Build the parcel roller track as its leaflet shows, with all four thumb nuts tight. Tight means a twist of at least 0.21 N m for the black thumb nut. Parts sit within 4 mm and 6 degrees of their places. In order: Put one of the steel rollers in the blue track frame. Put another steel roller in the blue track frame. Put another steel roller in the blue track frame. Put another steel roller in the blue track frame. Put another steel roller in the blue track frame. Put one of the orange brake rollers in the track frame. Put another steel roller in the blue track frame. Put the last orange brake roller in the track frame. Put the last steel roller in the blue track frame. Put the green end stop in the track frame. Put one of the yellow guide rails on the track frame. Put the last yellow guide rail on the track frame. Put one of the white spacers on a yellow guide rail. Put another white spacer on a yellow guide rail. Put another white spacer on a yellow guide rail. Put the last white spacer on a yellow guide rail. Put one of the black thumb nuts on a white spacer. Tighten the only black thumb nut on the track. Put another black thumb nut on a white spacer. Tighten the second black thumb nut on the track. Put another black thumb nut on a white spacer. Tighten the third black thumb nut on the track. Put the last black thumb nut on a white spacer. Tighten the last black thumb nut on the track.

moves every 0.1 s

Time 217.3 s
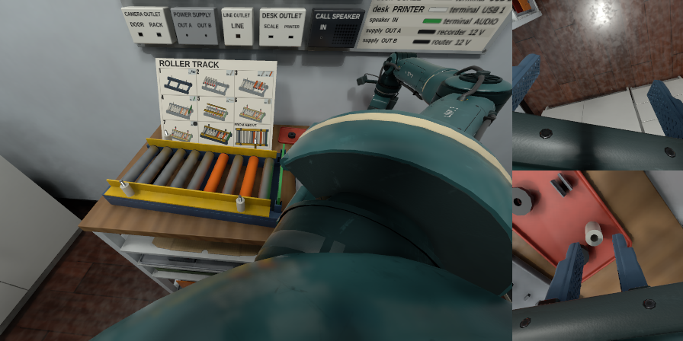C545 R603597408501599511557490582031e588538328 L368553216500600500443500418110e409492154 E444545

hold
R500508500499500500500
R500515499497500501500
R499519499493500501500
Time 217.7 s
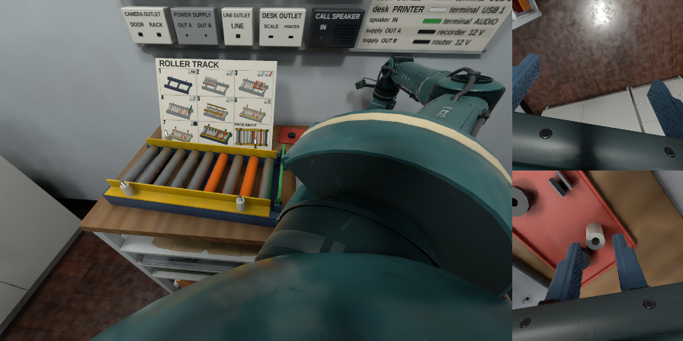C545 R603602408500600508557493582031e587539330 L368553216500600500443500418110e409492154 E444545

R499518498491500501500
R499515499494500500500
R500513500498500500500
R501508500
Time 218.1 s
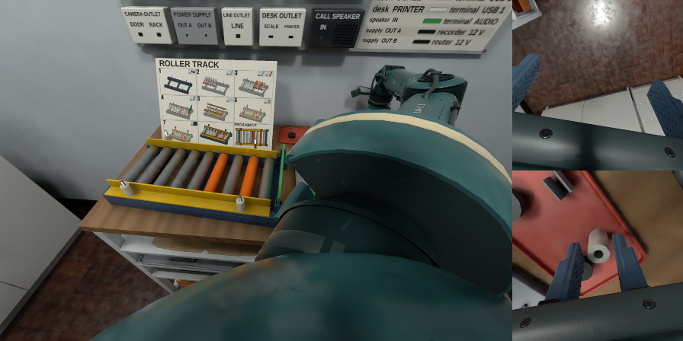C545 R603608408500600500557500582031e580541337 L368553216500600500443500418110e409492154 E444545

hold
hold
R500500500500500500478
hold
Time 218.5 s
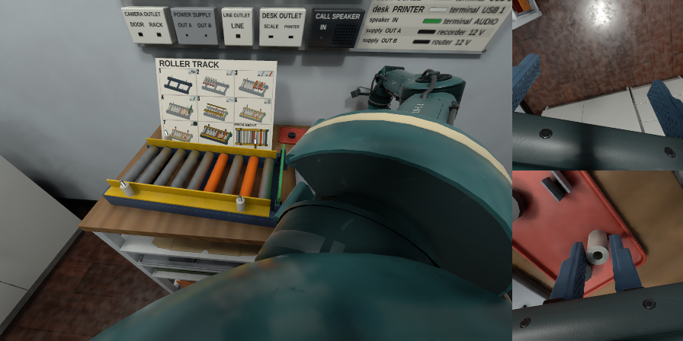C545 R603608408500600500557500582020e580541337 L368553216500600500443500418110e409492154 E444545

hold
hold
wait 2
R500491500
R500482499501500500500
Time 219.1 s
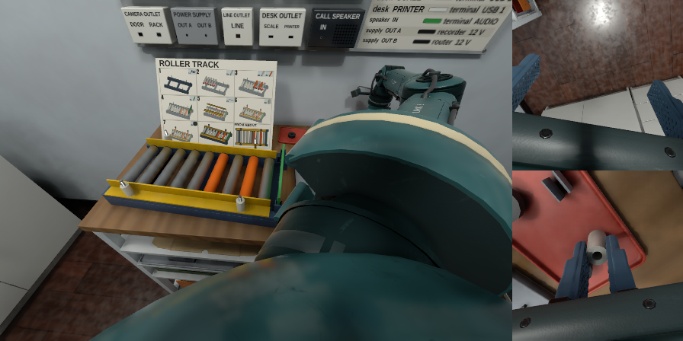C545 R603607408500600500557500582018e580540337 L368553216500600500443500418110e409492154 E444545

R499478499505500499500e519496481
R495477499509500499500
R479477493503501500500
R461479485495502501500
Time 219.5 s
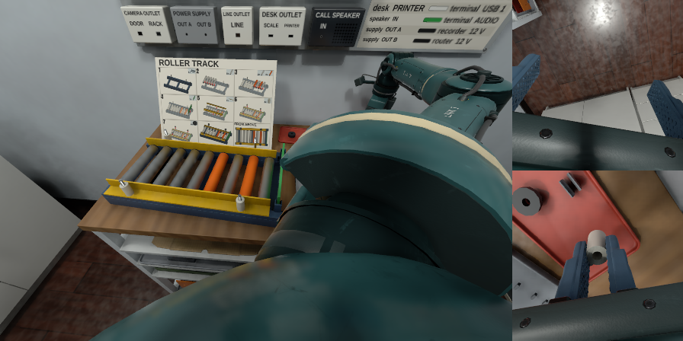C545 R599596406501600507558494582018e588537328 L368552216500600500443500418110e409492154 E444545

R448483481493506501500
R444485478495511501500e507496490
R442486477497515501500e506499491
R440485477498518501500e503500496
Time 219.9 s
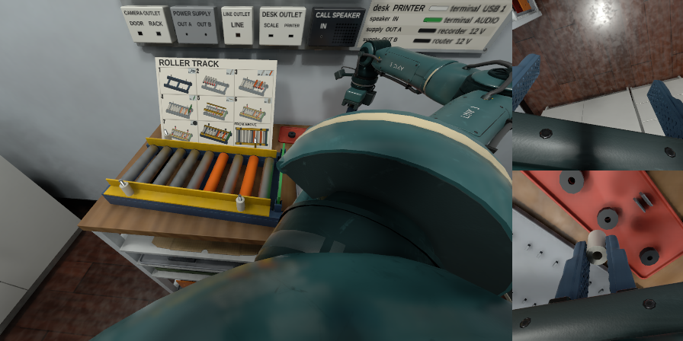C545 R575589397501600501569499572018e592535323 L368552216500600500443500418110e409492154 E444545

R441485477499519501500
R440485477499520501500
R439486477499522501500
R439487479499523501500
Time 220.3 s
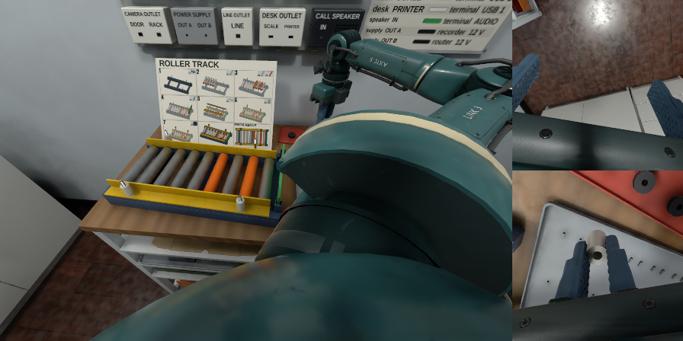C545 R550582387501600501588499548018e591534324 L368553216500600500443500418110e409492154 E444545

R438488480499523501500e485504520
R438490480499522501500e480506525
R438492482499521500500e475507529
R439494485500521500500
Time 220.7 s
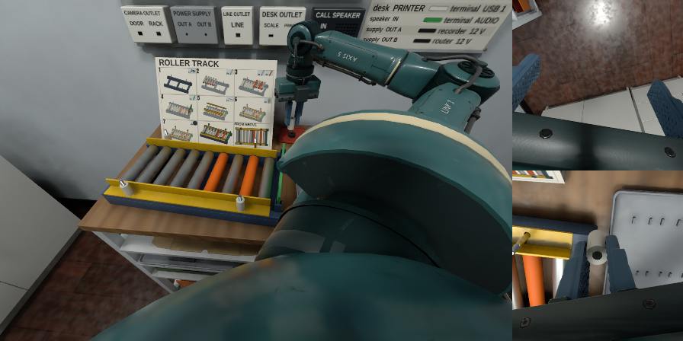C545 R523577379500600500599500517018e582536335 L368552216500600500443500418110e409492154 E444545

R443496487500519500500
R450497488500517501500
R463497492500515501500
R476497495500512500500
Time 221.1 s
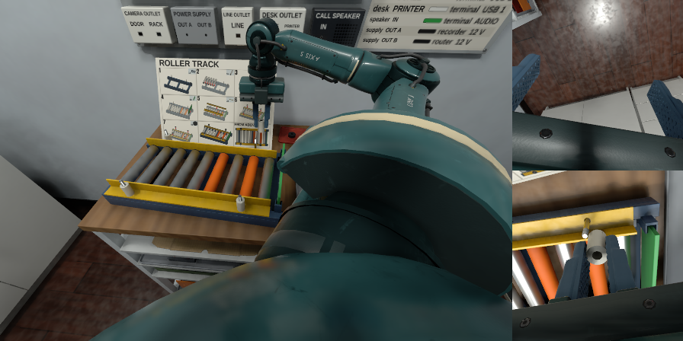C545 R503576374500600500600500493018e569537345 L368553216500600500443500418110e409492154 E444545

R489499498500507500500
R497500499
hold
hold
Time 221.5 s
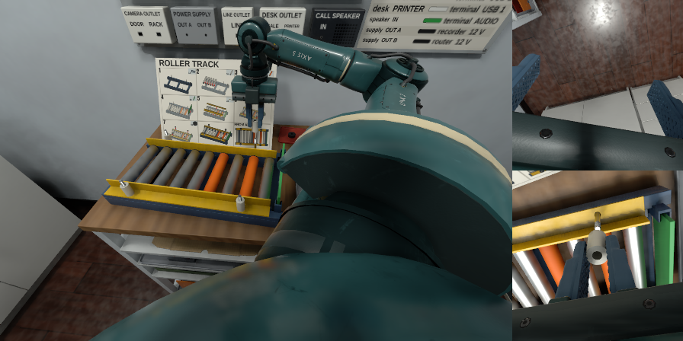C545 R498576373500600500599500484018e567537347 L368553216500600500443500418110e409492154 E444545

R500507500
R500513499
R501515499
R501513500
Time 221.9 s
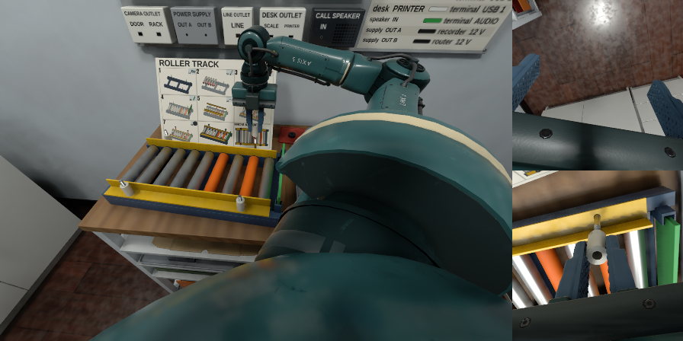C545 R499580373500600500599500485018e568538346 L368553216500600500443500418110e409492154 E444545

R500511500
R500509500
hold
R500501500
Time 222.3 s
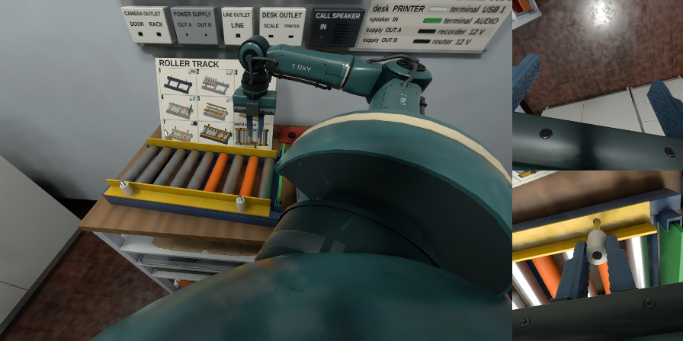C545 R499584373500600500599500485018e568538346 L368553216500600500443500418110e409492154 E444545

hold
hold
R500507500
R500514500
R500519500
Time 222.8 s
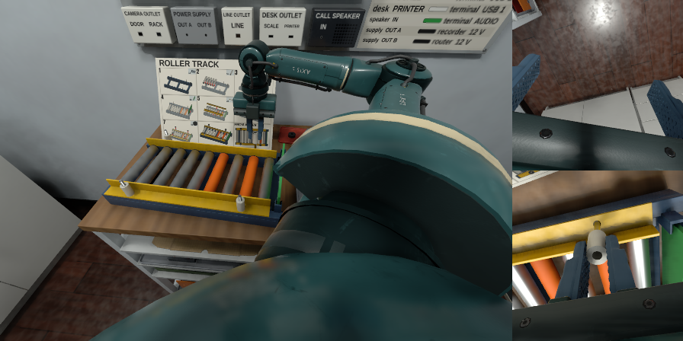C545 R499587373500600500599500485018e568538346 L368553216500600500443500418110e409492154 E444545

R500521500
R500519500
R500515500
R500509500
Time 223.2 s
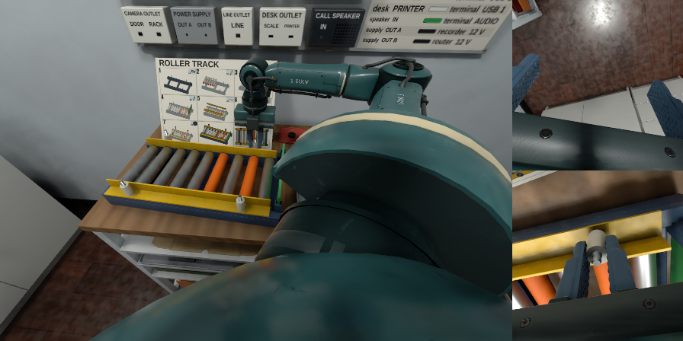C545 R499595373500600500599500485018e568538346 L368553216500600500443500418110e409492154 E444545

hold
hold
R500500500500500500514
R500500500500500500513
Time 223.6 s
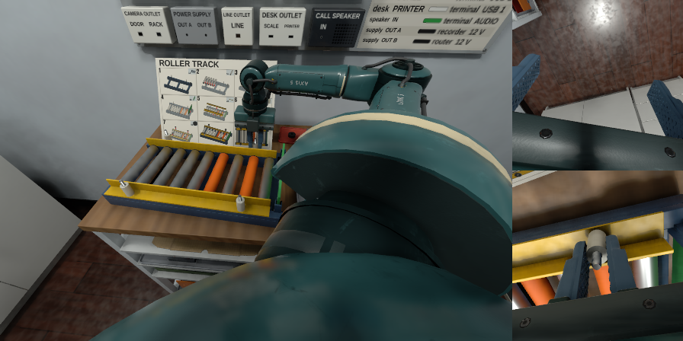C545 R499596373500600500599500485018e568538346 L368553216500600500443500418110e409492154 E444545

hold
hold
R500495500500504500500
R501487500500510500500
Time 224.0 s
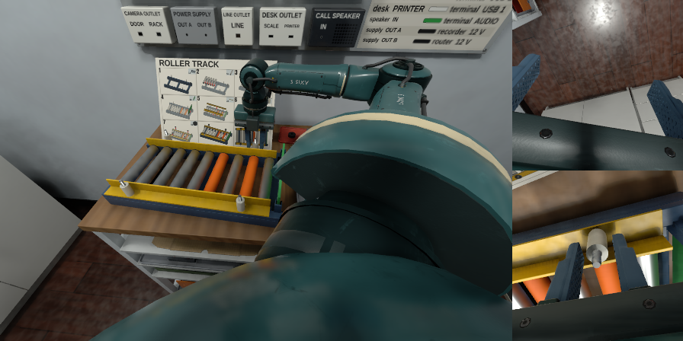C545 R499594373500600500598500480031e568538346 L368553216500600500443500418110e409492154 E444545

R505478501500516500509
R512470502499521500500
R526473506499525500500
R545486511500527500500
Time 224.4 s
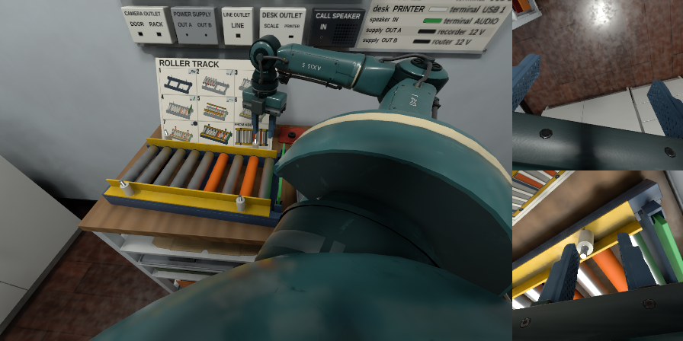C545 R507583375500600500586500449040e573537343 L368553216500600500443500418110e409492154 E444545

R557497514500529500500e535495471
R560500515500531500500
R555505521500531500500
R548512531500532500500
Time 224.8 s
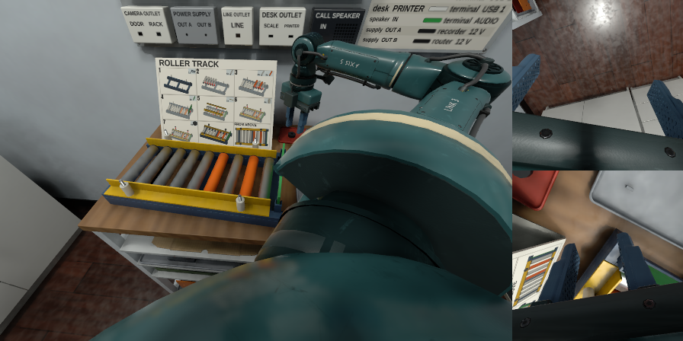C545 R532584383499600500553500415040e585534331 L368552216500600501443500418110e409492154 E444545

R532521540500531499500
R514529547500529499500
R499531547501527499500
R492528543502525500500
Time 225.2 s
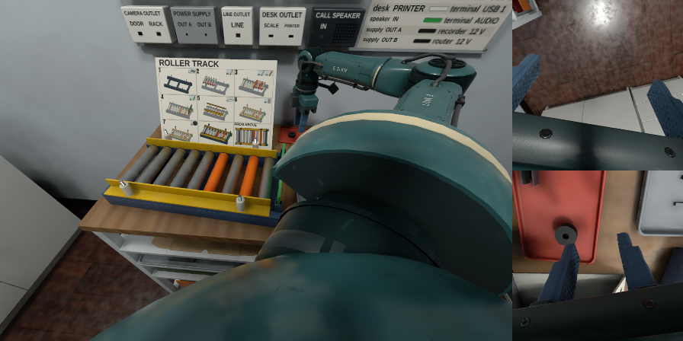C545 R537596402500600500512500401040e579535338 L368552216500600500443500418110e409492154 E444545

R492522533501522500500
R493515522500519500500
R494509512500513500500
R497503505
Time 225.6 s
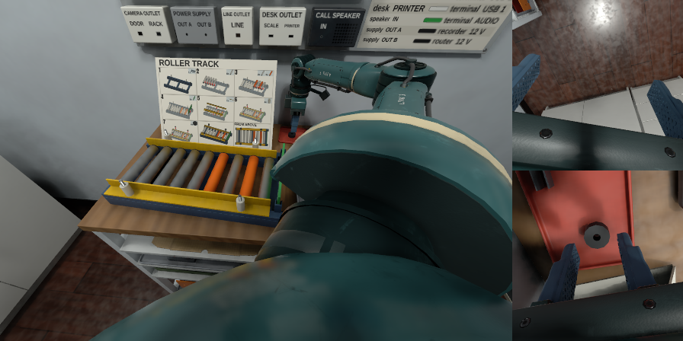C545 R535602410500600500488499401040e570538345 L368552216500600500443500418110e409492154 E444545

hold
hold
hold
R499505500500501500500
R499511500500502500500
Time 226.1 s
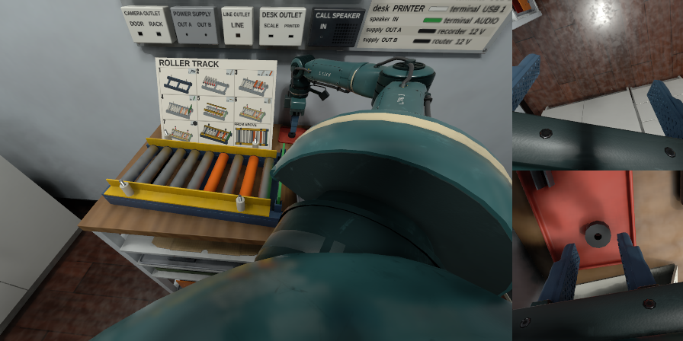C545 R535603411500600500487500401040e570538345 L368552216500600500443500418110e409492154 E444545

R499516500500502500500
R500518500
R500515500
R500512499
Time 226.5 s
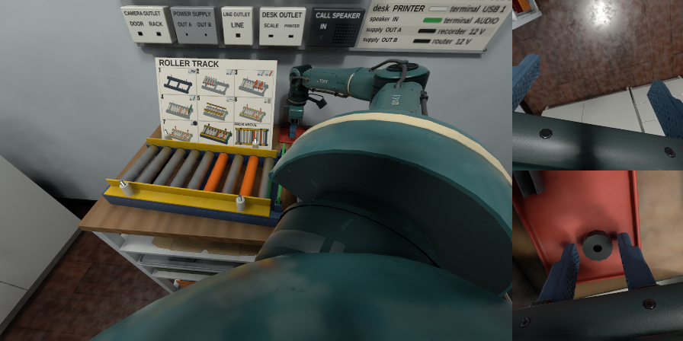C545 R535609411500600500485500401040e569539346 L368552216500600500443500418110e409492154 E444545

hold
R499502500
hold
R500500500500500499476
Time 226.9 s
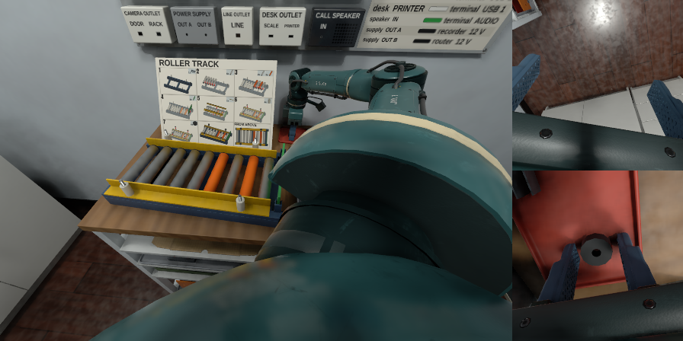C545 R535611410500600500485500401040e568539346 L368552216500600500443500418110e409492154 E444545

hold
R500500500500500500500
hold
hold
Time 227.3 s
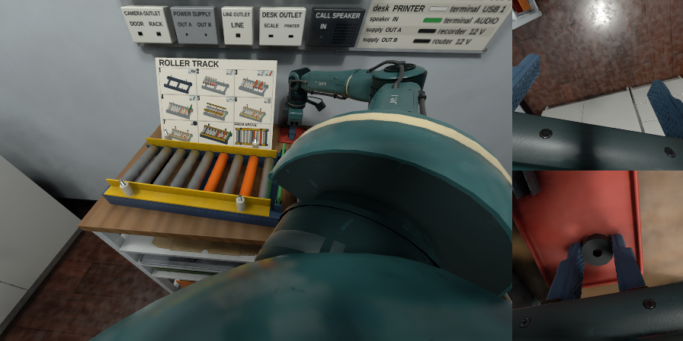C545 R535611410500600500485500401029e568539346 L368552216500600500443500418110e409492154 E444545

hold
R500494501
R500489500
R500486498
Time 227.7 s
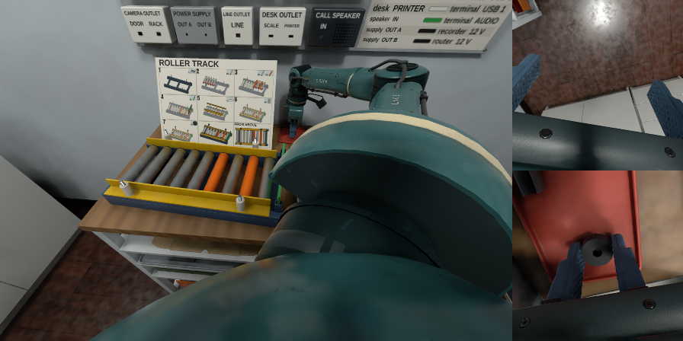C545 R535609411500600500485500401029e569539346 L368552216500600500443500418110e409492154 E444545

R501484495500499500500
R503482490500494500500
R505479485500488500500
R505477480499482500500e518495487
